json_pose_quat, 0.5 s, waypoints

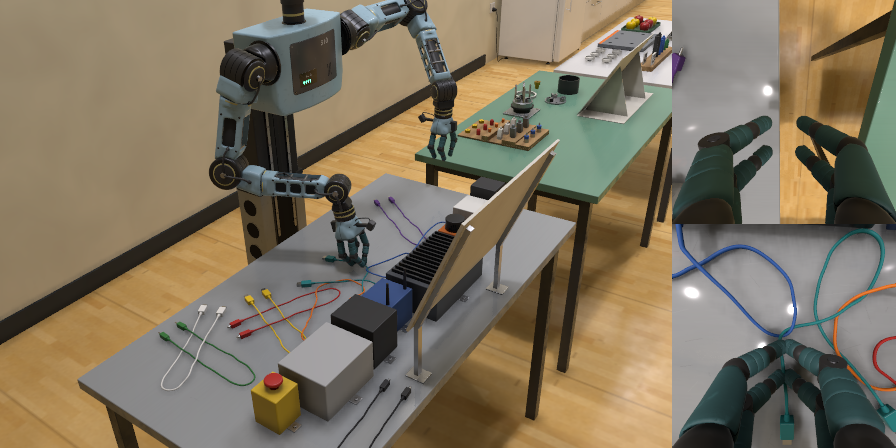R 358 -161 28, 24 1 -97, 7 -100 0, 0, tips 19 -3 131, 19 6 133, -19 5 132, -19 -4 131. L 297 419 121, 0 0 -100, 0 100 0, 24, tips 19 20 131, 19 -20 131, -19 -21 131, -19 21 131. Base. Camera 1326 -1433 1051, -55 68 -49, 79 61 -6
{"right": {"position": [0.358, -0.161, 0.028], "rotation": [0.002, -0.992, -0.035, -0.120], "gripper": 0.000, "thumb": [0.019, -0.003, 0.131], "index": [0.019, 0.006, 0.133], "middle": [-0.019, 0.005, 0.132], "ring": [-0.019, -0.004, 0.131]}, "left": {"position": [0.297, 0.419, 0.121], "rotation": [0.001, 0.002, -1.000, 0.000], "gripper": 0.024, "thumb": [0.019, 0.020, 0.131], "index": [0.019, -0.020, 0.131], "middle": [-0.019, -0.021, 0.131], "ring": [-0.019, 0.021, 0.131]}, "base": [0.000, 0.000, 0.000]}

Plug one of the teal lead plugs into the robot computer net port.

{"right": {"position": [0.359, -0.161, 0.028], "rotation": [0.003, -0.992, -0.036, -0.122], "gripper": 0.031, "thumb": [0.019, -0.025, 0.131], "index": [0.019, 0.022, 0.131], "middle": [-0.019, 0.025, 0.131], "ring": [-0.019, -0.025, 0.131]}, "left": {"thumb": [0.019, 0.021, 0.131]}}
